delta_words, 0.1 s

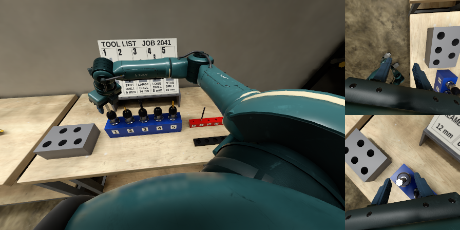R -294 345 389, -41 89 22, 47 0 88, 54. L -502 283 102, 0 100 0, 17 0 99, 50. Base. Head -40 46. Camera 1334, 0 72 70, 100 0 0

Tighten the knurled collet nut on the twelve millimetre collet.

R down 11 tipaway 2 cw 7 tipleft 4 L right 0 tipaway 0 B500500500 E500500
